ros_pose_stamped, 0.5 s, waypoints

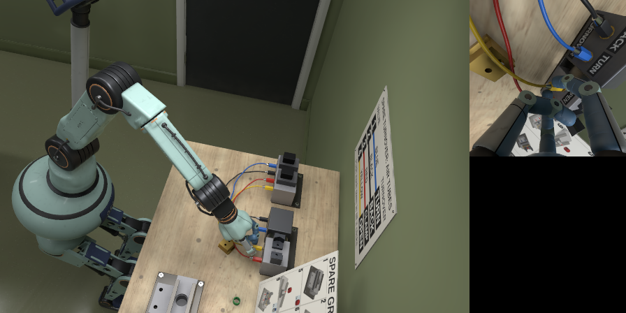R 542 -213 50, 51 -5 -86, 85 -8 52, 24, tips 0 28 102, 13 8 146, -14 7 147. Camera 454 -812 1137, 1 65 -76, 99 10 10
pose: {position: {x: 0.5416, y: -0.2132, z: 0.0505}, orientation: {x: 0.712, y: 0.649, z: 0.179, w: 0.199}}
gripper: {position: 0.0236}
thumb: {thumb_x: 0.0000, thumb_y: 0.0280, thumb_z: 0.1022}
index: {index_x: 0.0134, index_y: 0.0078, index_z: 0.1461}
middle: {middle_x: -0.0140, middle_y: 0.0075, middle_z: 0.1470}

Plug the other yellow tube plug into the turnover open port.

pose: {position: {x: 0.5339, y: -0.2135, z: 0.0472}, orientation: {x: 0.707, y: 0.648, z: 0.189, w: 0.212}}
gripper: {position: 0.0230}
thumb: {thumb_x: 0.0000, thumb_y: 0.0280, thumb_z: 0.1021}
index: {index_x: 0.0132, index_y: 0.0078, index_z: 0.1461}
middle: {middle_x: -0.0136, middle_y: 0.0073, middle_z: 0.1469}
